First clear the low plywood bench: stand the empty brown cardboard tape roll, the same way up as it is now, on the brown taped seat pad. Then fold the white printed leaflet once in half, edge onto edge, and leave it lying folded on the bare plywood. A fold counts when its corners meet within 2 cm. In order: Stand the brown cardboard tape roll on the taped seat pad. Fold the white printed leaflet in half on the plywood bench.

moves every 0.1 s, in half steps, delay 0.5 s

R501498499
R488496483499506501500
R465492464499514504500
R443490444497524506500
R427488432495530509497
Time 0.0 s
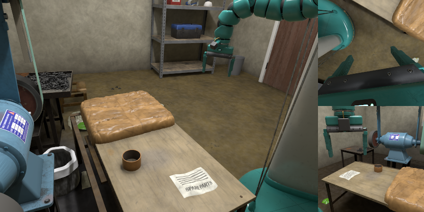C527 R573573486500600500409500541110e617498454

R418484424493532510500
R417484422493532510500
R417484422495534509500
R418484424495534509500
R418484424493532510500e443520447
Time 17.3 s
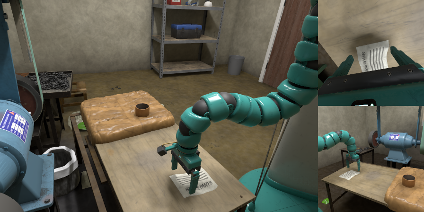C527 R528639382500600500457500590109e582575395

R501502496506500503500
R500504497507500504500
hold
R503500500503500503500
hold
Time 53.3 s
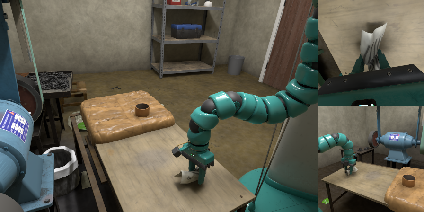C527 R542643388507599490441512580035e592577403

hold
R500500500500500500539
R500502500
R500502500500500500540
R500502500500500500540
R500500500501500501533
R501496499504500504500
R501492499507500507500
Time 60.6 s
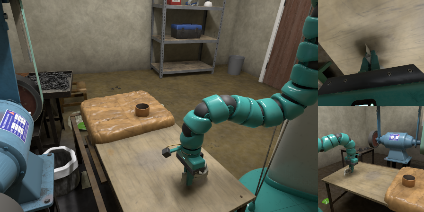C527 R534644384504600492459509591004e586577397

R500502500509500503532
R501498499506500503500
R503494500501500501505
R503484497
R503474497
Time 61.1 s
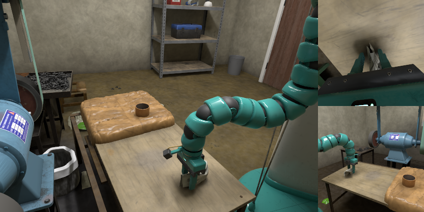C527 R534645384502600496459504591047e587578396

R504468498e503490491
R503470500
R500480500
hold
hold
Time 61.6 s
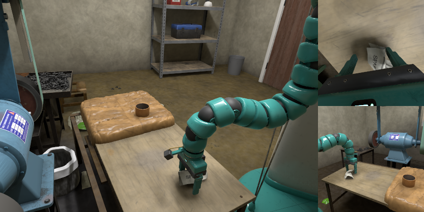C527 R534643384500600500459500591085e588577395

hold
R506484500500498500505
R508468500
R507462501e501488523
R509466503500494500500e491486557
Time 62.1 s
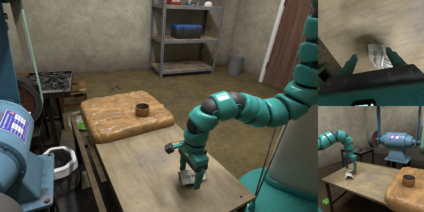C527 R534638383500600500459500591085e588575394

R512478511500480500500e492486564
R516490518499466499500
R516496523499460499500
R516498523500460497500e496488557
R516500523500460497500e490480570
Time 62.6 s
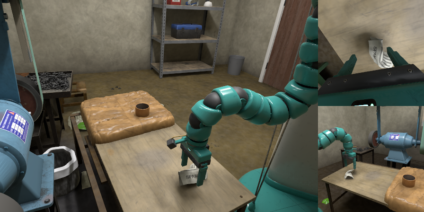C527 R536632383500600500458500591090e588574396

R516500523500460497500e488472571
R516498523499462499500e490466567
R516498523499462499500e488462566
R518500525497460497500e487458561
R516500523497460497500e485454554
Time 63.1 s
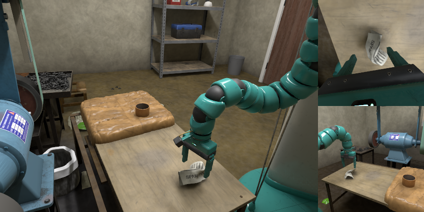C527 R540630388501600500432501573090e588571410

R516498523499462499500e493462540
R515500522499462499500
R515514519499466499500
R510530515498474496500
R506536508498486496500
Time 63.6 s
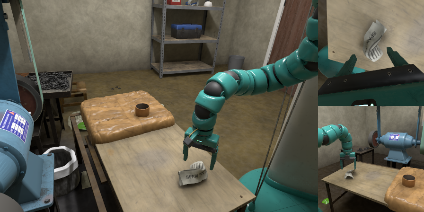C527 R544630395504600499410504544090e585562428

R503534503500496497500
R501518499
R499504499
hold
hold
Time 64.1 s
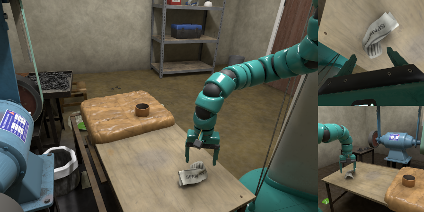C527 R547634400507600499402507516090e584556435

hold
hold
hold
R499498499
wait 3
R500514503500500494496
R500528503498500490492
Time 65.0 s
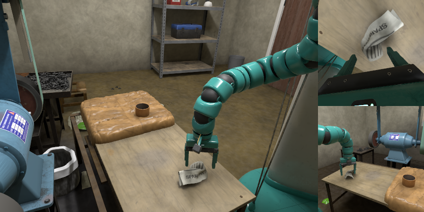C527 R547638400508600499402508516090e584559434

R500528503498500490500
R501520501500500492475
R503512503500500494500
R504504501499500499483
R506500500
R504498498501500501490
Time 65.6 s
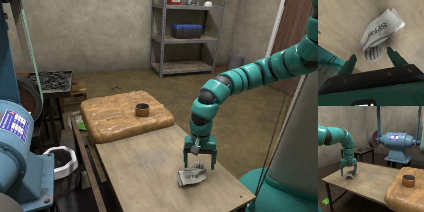C527 R547641400512599498402512516090e582561433

R504498498501500501490
R504500498500500500492
R503500500
hold
hold
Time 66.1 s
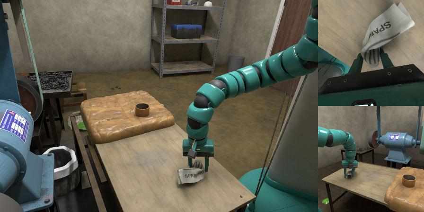C527 R547644401516599497402516515047e580562432

hold
hold
hold
hold
R500498500500500500490
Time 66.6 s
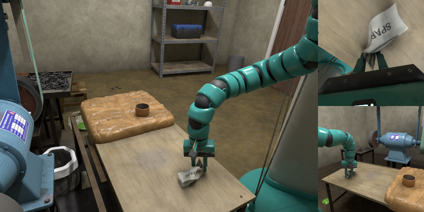C527 R548644401516599497402516515029e581562432

R500498500500500500490
R500500500500500500490
R503500500500500500492
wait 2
R500498500
hold
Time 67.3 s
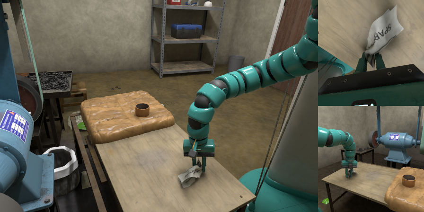C527 R547644401516599497402516516020e581562432

hold
hold
R500502500503500508500
R500506500503500517500
R501506501503500517500
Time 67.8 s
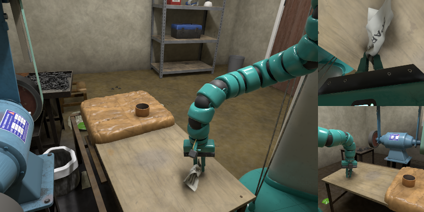C527 R548644401516599497403516516014e581562432

R501506501502500515500
R500504497500500511500
R501502499500500508500
R501500499500500506500
hold
hold
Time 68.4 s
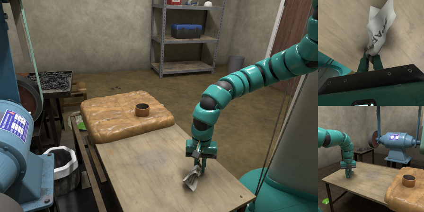C527 R548645401507600499402507516014e584562433

R500500500500500500493
R500500500500500500493
R500500500500500500493
hold
R501498499
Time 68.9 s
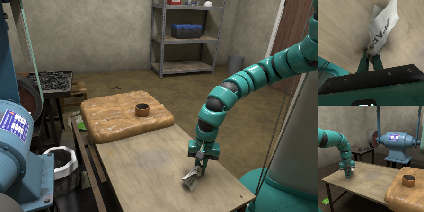C527 R548646401500600500401500516014e588562434

R501500499501500501495
hold
R500500500
hold
hold
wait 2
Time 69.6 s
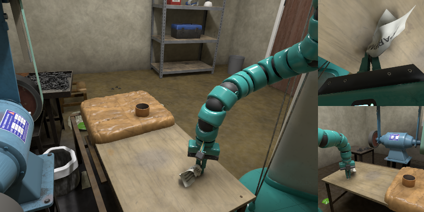C527 R548646400500600500401500516007e587562434

R500500500500500500490
hold
hold
hold
hold
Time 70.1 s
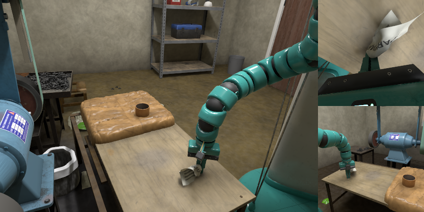C527 R548646401500600500401500516003e587562434

hold
hold
hold
hold
R501500501498502490500
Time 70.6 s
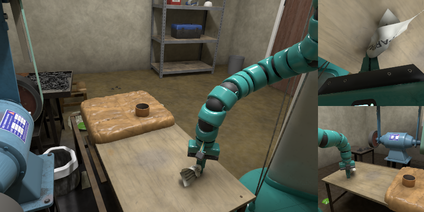C527 R547646401500600500401500516002e587562434

R503498503496504480500
R504498501495508473500
R504496501495510470500
R504492501495510468500
R504492498493508466500
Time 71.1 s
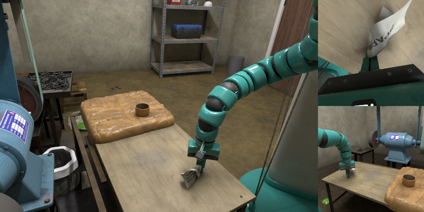C527 R547646401500600500401500516002e587562434

R504492501493508466500
R506494500490508466500e440502485
R506496500490510466500
R504498501492510468500e437496480
R503498500490510469500
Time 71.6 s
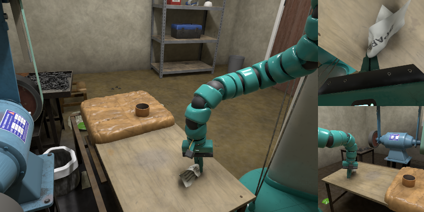C527 R548645401523597494405524522002e578564431

R501498501492510471500
R501498501492508473500
R504498501494506478500
R500498500497504483500
R501496501498502487500e444482448
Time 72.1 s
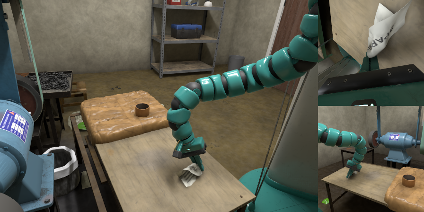C527 R550644401551584482420554526002e564565427

R506496500
hold
R503498503
hold
R499496501500500500525e488494492
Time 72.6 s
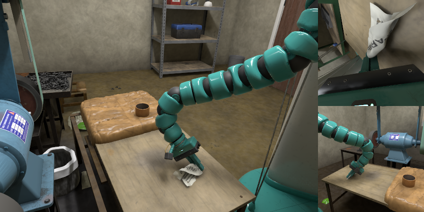C527 R550644401566569472436572526002e548563416

R493486504e478482485
R481476509500500503534e470468480
R465470517502500507500e460456479
R456468524506500511540e455452480
R450464527508502515520e452436478
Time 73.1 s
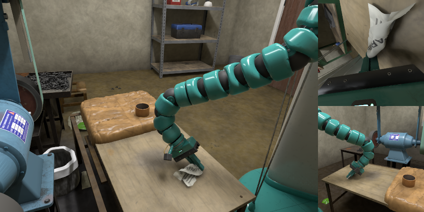C527 R550644401568567472438574526002e545562413

R456466527511502518512e462432473
R477472516512504522500
R499480510515506525500
R514488505513508521510e500434470
R517494502510506512500e481442494
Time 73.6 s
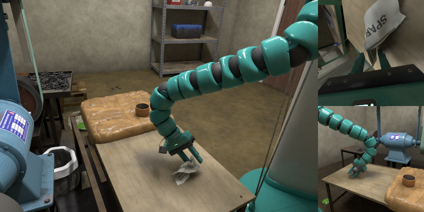C527 R543638405565571472435571527046e536553408

R508494500506502508500
R504492501506500508500e471452528
R507492504506502508500e473448543
R501490499505502510500e478454545
R500492500503500508500e490472532
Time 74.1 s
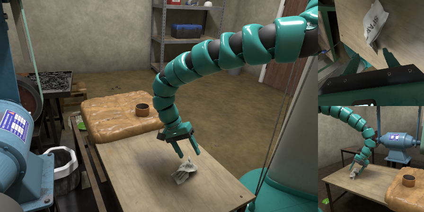C527 R539633409549584477425554538068e532534399

R501496501502500504500e494486521
R500498500500502503500e496492516
Re497498509
R503498500
R504498501500500500500
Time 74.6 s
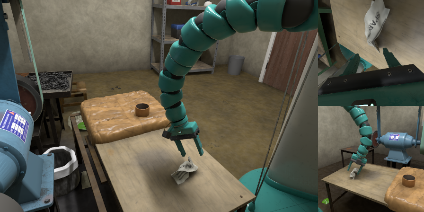C527 R540632408542589481422546542068e526522406

hold
hold
hold
hold
hold
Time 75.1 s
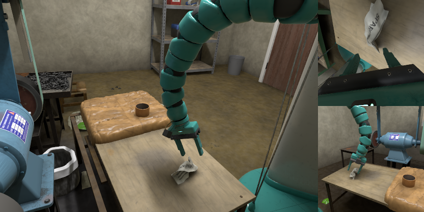C527 R540631408539590481421543543068e526519409

hold
R503494500
R503482500e497486500
R501466499e496470499
R500458500e496462499
R501462501e497466500
R501474501e499478501
hold
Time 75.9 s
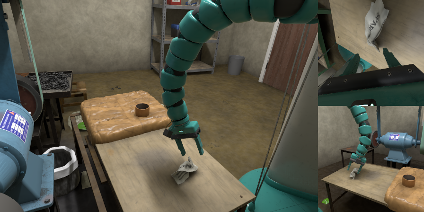C527 R541631409539590481421543543068e526519409

hold
hold
hold
hold
R501498501
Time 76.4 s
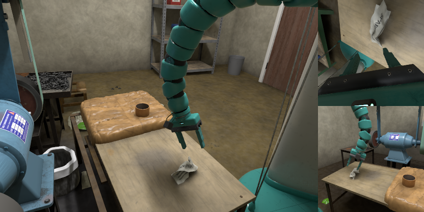C527 R540622408539590481421543543068e526511409

R502500504
R502500510
R501498517497502500500
R499498521497504500500
R497500527496504502500e501510523
R495500531494504503500e504512525
R496500534493504502500e502514530
R496500534492506503500e504514537
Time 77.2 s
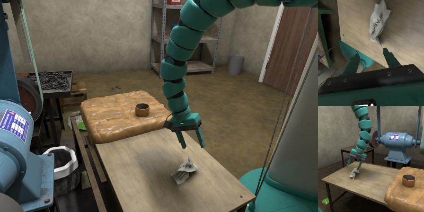C527 R540623409539590481421543543068e526511410

R494500538490506505500e506514544
R493500543489506506500e509518546
R492500544488504508500e510520548
R489500544486504512500e515518552
R489500544484504515500e520520554
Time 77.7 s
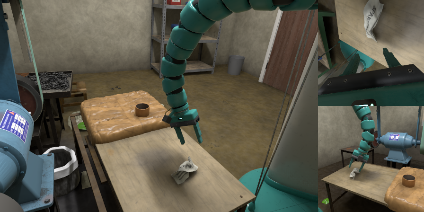C527 R540623417538589476422545543068e526513417

R486500544482502516500
R482500546481500521500
R483496542477498525500e533528561
R480494542477496528500e539534555
R482492537476494532500e542534561
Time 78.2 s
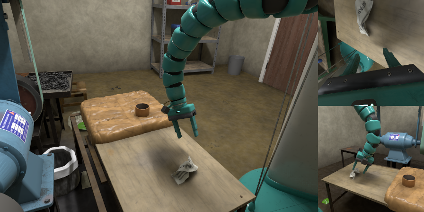C527 R537623428531588464421545542068e529516429

R480488533476492538500e545534561
R486486530475490542500e554536559
R484482526475488545500e560542556
R492478520476488543500e561540552
R498478517482488537500e558538540
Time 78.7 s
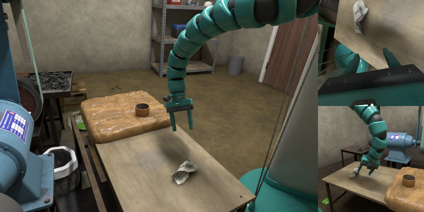C527 R532623439515584448413536533068e537523444

R508486512487488526500e555538529
R513494507492492512500e546538518
R519504506500498494500e537532507
R520514505508502477500e524528498
R520522505516506465500e515526490
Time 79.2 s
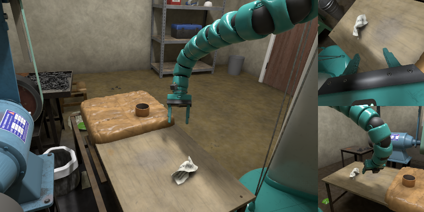C527 R528619447493572430402508518068e550532459

R517528505521512460500e509524484
R513526507525516458500e506520481
R510524504528518461500e502518480
R507522501530518465500e508516474
R507522496533520468500e508518474
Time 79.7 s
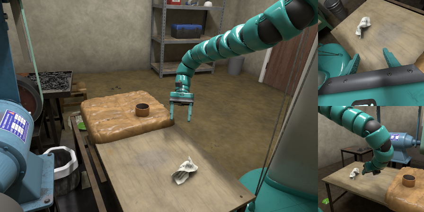C527 R531619450494569427401505512068e561540462

R504518493532522472500e509516476
R502516486532522475500
R501514482530524479500
R498514476532524483500e513518471
R499512472531524488500e517522472
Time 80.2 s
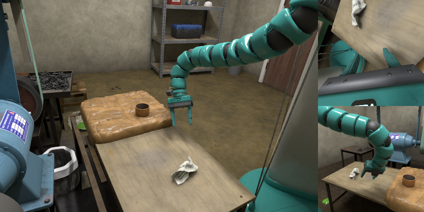C527 R534626451513582444411534530068e563545457

R496508463529526492500e516520471
R500508459528526493500e517518470
R501506455525526496500
R498504452521526501500
R502502448518526501500
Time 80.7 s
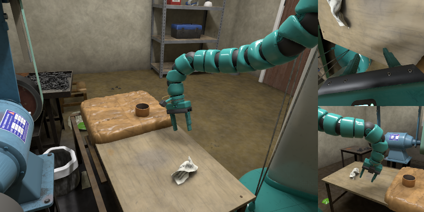C527 R535630447523591466429539558068e567549450

R505500445517528502500
R505498439514526505500e522508474
R510498436513524507500e525506476
R513496433509520508500e526508475
R519496433506514508500
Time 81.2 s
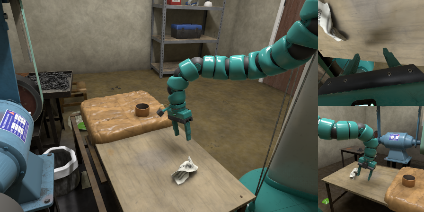C527 R534632436522596485446525580068e573553443

R523496434504506507500
R523494437502494507500e529516466
R523494443499482507500e531520463
R522492450499470507500e532522459
R516488460500464508500e528520458
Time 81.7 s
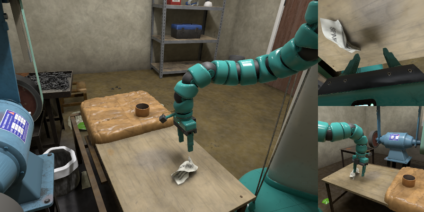C527 R536632420514599494465511593068e579556436

R509486470499464507500e524516462
R508486480500466506500e519512465
R507488487502470504500e516510468
R504488490500474503500e513508471
R504488493500476503500e512506476
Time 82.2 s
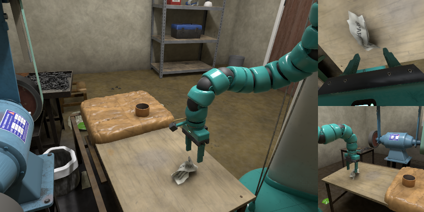C527 R542630404507600497456506589068e588560426

R504488496500480503500e511504480
R506488497501484501500e509504481
R503488500501486501500e505502483
R501490499501488501500e505502486
R500490497500490503500e504500487
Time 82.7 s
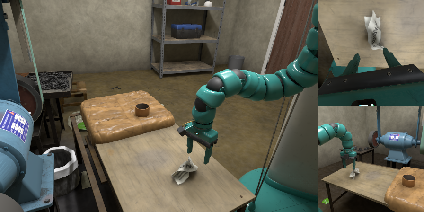C527 R543627399502600499431503573068e594563417

R500492500500492503500e504500490
R500494500500494500500e501500493
R503496500500496500500e498502496
R501496499e500500497
hold
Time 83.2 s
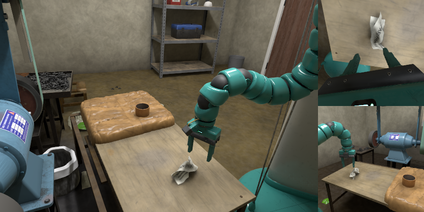C527 R544624398501600500421501561068e596564413

hold
hold
R499500501500510500497
R497502503500522500494
R496502502500532500500
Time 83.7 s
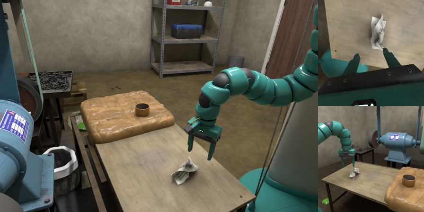C527 R544623398500600500418500557068e597564411

R494502500500538500491
R493502502500540500500
R494504503501540501497
R496504502501540501500
R494504503500538500496
